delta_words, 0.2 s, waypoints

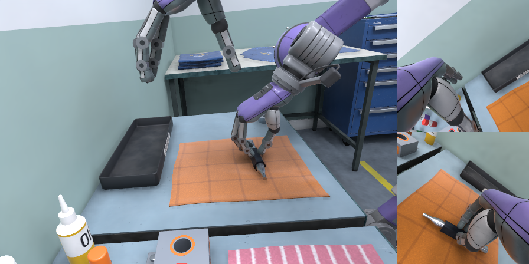R 98 266 472, 0 100 0, -100 0 3, 7, tips 15 39 122, 20 60 124, 4 62 124, -12 58 121. L -15 65 364, 0 100 0, 100 0 -2, 96, tips 15 12 123, 21 -106 124, 4 -106 125, -13 -107 122. Base. Camera 1096, -4 41 91, 100 9 0

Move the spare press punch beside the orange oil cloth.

R right 1 down 8 near 2 ccw 1 close 7t501502500i500496499m500496499r500499500 L right 0 B500500500
